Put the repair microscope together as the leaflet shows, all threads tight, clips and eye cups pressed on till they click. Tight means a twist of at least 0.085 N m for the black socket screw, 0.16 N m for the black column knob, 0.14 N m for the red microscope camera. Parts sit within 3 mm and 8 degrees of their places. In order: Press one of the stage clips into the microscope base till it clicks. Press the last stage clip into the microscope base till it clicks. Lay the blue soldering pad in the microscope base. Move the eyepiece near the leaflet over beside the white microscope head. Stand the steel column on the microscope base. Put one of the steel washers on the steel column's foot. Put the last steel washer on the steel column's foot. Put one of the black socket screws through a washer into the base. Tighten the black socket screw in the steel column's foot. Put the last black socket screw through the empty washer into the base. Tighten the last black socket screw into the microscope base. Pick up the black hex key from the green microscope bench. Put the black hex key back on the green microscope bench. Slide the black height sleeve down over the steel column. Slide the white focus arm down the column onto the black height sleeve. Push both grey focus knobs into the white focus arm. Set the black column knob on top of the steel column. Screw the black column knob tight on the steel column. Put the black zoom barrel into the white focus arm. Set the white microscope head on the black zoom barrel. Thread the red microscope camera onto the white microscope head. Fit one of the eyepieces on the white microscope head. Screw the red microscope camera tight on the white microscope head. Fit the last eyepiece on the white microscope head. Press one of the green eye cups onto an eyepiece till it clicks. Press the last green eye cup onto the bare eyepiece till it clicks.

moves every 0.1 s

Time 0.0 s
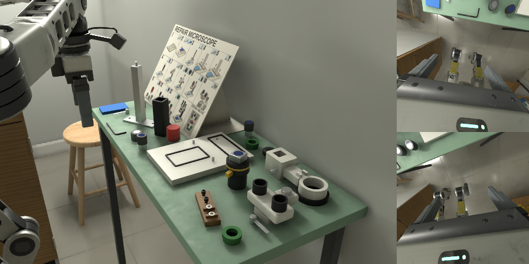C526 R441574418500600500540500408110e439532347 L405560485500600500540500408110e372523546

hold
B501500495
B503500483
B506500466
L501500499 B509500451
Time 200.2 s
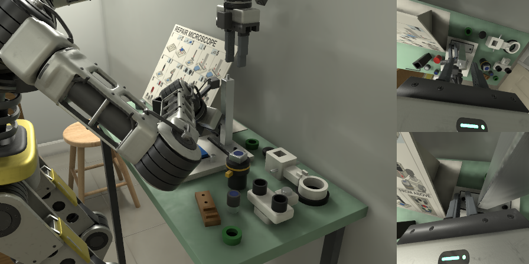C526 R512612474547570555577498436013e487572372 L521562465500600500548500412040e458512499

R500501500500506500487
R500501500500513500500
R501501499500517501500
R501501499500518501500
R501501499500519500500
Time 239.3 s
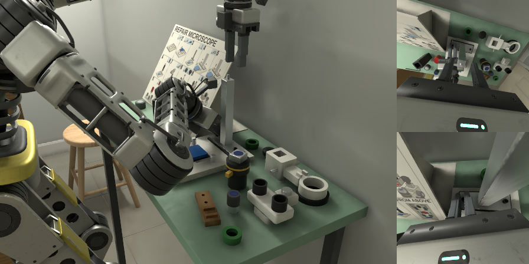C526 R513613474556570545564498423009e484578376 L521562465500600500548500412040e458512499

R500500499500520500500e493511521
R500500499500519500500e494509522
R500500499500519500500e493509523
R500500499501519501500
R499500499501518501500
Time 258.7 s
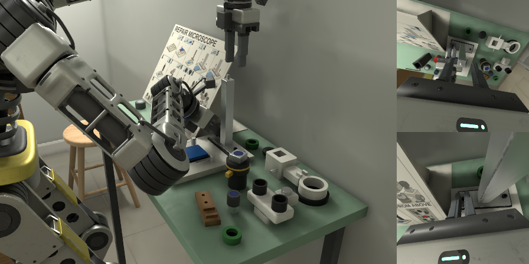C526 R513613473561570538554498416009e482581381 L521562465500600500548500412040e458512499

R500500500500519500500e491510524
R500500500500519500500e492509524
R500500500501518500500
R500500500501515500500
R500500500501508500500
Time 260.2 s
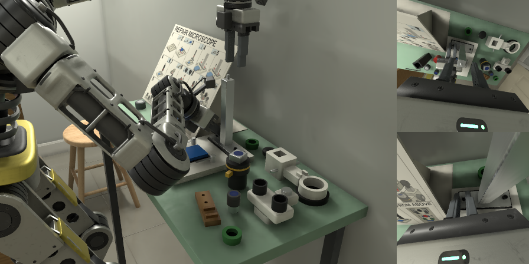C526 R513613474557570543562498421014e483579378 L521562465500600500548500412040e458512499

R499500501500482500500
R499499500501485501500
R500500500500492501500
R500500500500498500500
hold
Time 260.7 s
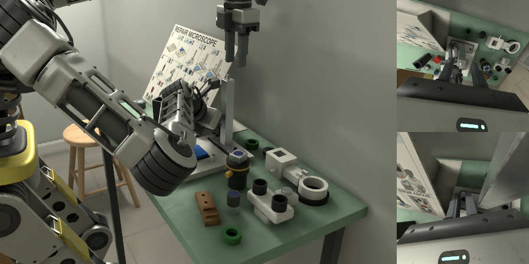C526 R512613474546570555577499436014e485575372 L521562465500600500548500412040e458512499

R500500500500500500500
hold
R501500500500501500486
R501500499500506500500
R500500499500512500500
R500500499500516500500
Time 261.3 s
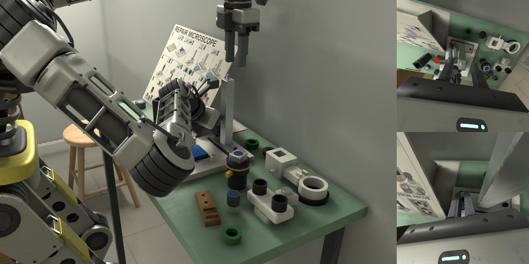C526 R512613474551570550571499430009e484577374 L521562465500600500548500412040e458512499

R500500499500518500500
R500500499500519500500e493510522
R500500500500519500500e494509523
R500500500500519500500e493509524
R500500499500519500500
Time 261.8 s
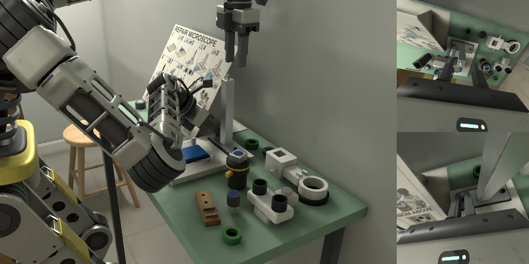C526 R513613473566570529542498409009e480583386 L521562465500600500548500412040e458512499

R500500499500517501500
R499500500500514501500
R499500500501509500500
hold
R499500501500500500500
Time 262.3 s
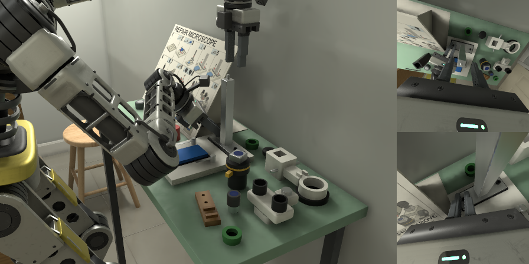C526 R513613473570570514521499402009e477585394 L521562465500600500548500412040e458512499

hold
R499500501500498500514
R499500501500493500505
R499500501500488500500
R499500501500484501500
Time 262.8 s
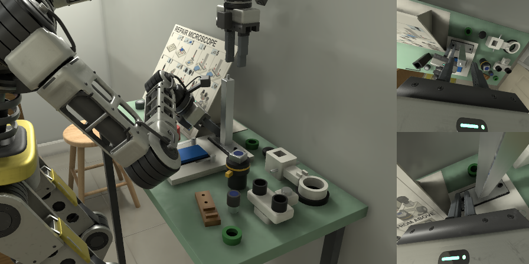C526 R513613473568570523533498406009e478585390 L521562465500600500548500412040e458512499

R499500502500481501500
R499500502500480500500e510489476
R500500500500481499500e511487476
R500500500500481500500
R499500501500481500500
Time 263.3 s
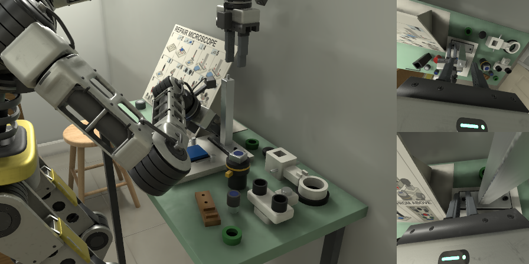C526 R512613474555570545565498424014e483579378 L521562465500600500548500412040e458512499

R499500501500482500500
R500500500500485500500
R501500500500492500500
R500500500
hold
hold
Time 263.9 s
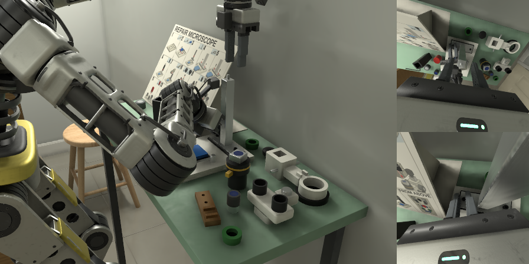C526 R512613474547570554577498436014e485575372 L521562465500600500548500412040e458512499

R501500499500506500486
R501500499500512500500
R501500499500517500500
R500500499500519500500
R500500499500519500500
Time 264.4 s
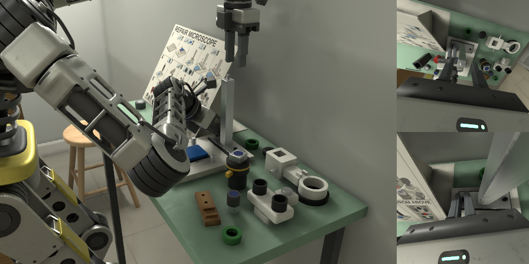C526 R513613473558570542560498420008e482580378 L521562465500600500548500412040e458512499

R500500499500519500500e494509522
R500500499500519501500
R500500499500519501500
R500500499501517500500
R499500500501514500500
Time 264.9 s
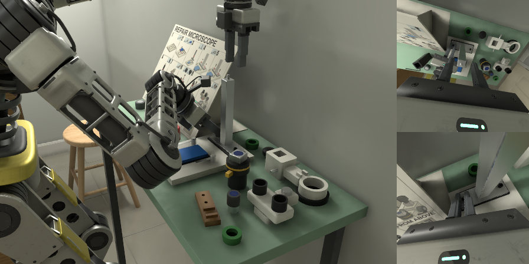C526 R513613473569570519529498404008e478585391 L521562465500600500548500412040e458512499

R499500500500508500500
hold
hold
R499500501500494500514
R499500501500487500505
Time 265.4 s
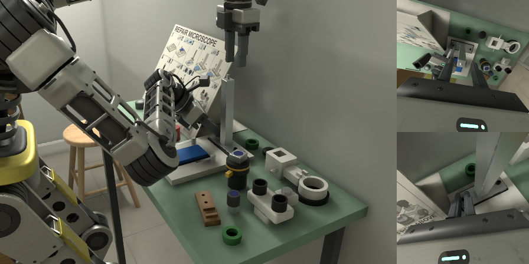C526 R513613473570570517525499403020e477585392 L521562465500600500548500412040e458512499

R500500501500483500500
R500500501500481500500
R500500501500480500500e511488475
R500500501500481500500
R500500501500481500500
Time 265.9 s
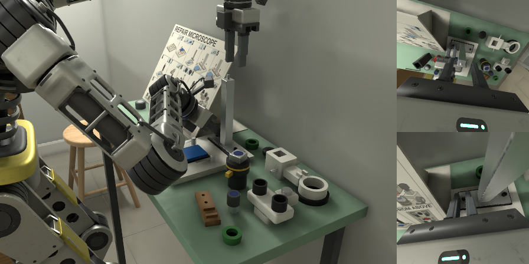C526 R513613473560569539556498417013e481581380 L521562465500600500548500412040e458512499

R499500501500481501500
R499500500500482501500
R499500500500485500500
R500499500500492500500
R500500500500497500500
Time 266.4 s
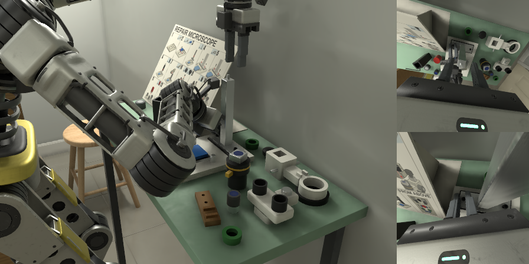C526 R512613474547570554577498436013e485575372 L521562465500600500548500412040e458512499

hold
hold
R501500500500507500487
R501500500500513500500
R501500500500517500500
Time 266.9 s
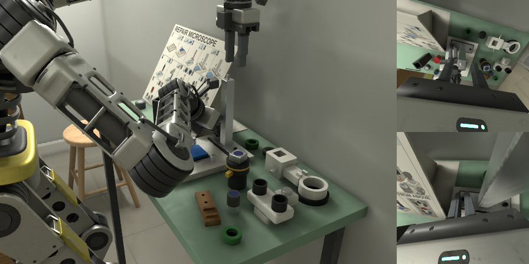C526 R512613474551570550571498430009e483577374 L521562465500600500548500412040e458512499

R501500500500518500500e494511519
R501500500500519500500e494510521
R500500500500520500500e492510523
R500500500501520500500
R500500500501519500500
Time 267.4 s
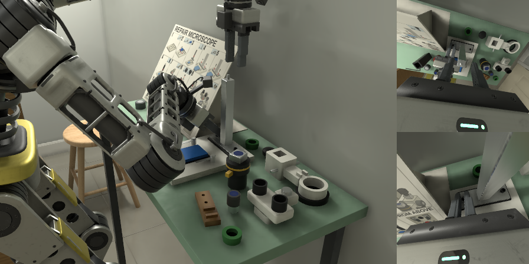C526 R513613473566570528541498409009e479583386 L521562465500600500548500412040e458512499

R500500500501517500500
R500500500500514500500
R500500500500508500500
hold
hold
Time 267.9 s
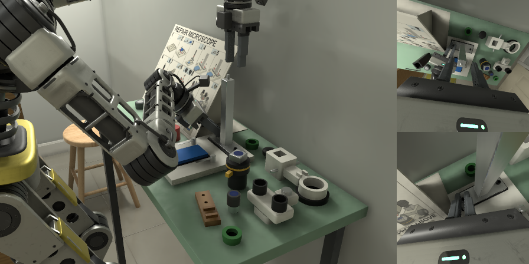C526 R513613473570570514522498402009e476585393 L521562465500600500548500412040e458512499

R500500501500494500514
R500500502500488500505
R500500501501484500500
R499500501500481500500
R499500501500480500500e511489475
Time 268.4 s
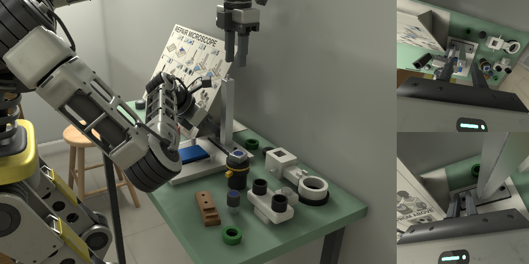C526 R513613473565570530543498410014e479583385 L521562465500600500548500412040e458512499

R500500501500481500500e512487476
R500500500500481501500
R499500501500481501500
R499500501500482500500
R499500501500485500500
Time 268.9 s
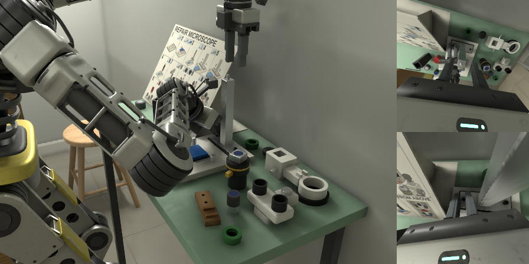C526 R512613474550570551572498431014e484577374 L521562465500600500548500412040e458512499

R500500500501492500500
hold
R500500500500500500500
hold
R500500500500501500486
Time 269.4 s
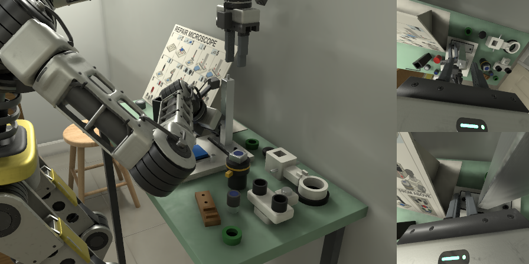C526 R512613474547570555577499436014e485575372 L521562465500600500548500412040e458512499

R500500500500506500500
R500500500500511500500
R500500500500516500500
R500500499500519500500
R500500499500519501500e493511522
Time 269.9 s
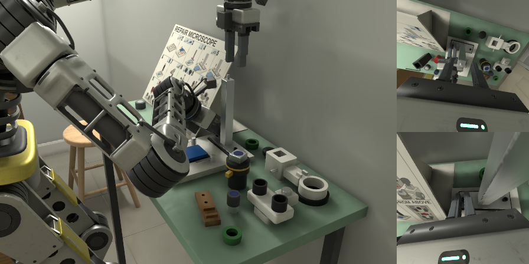C526 R513613473558569542560498420008e481580378 L521562465500600500548500412040e458512499

R500500499500519501500e494509523
R500500499500519500500e493509524
R500500499500519500500e492508524
R500500499500518500500
R500500500501515500500
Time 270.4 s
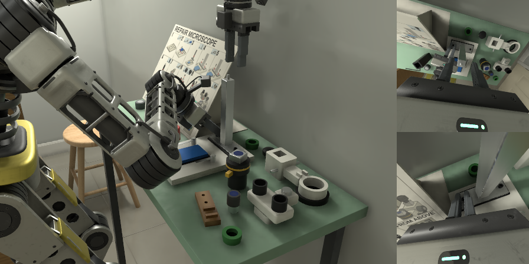C526 R513613473569570519529498404008e478585391 L521562465500600500548500412040e458512499

R499500500501509500500
hold
hold
R499500501500493500514
R499500501500487500505
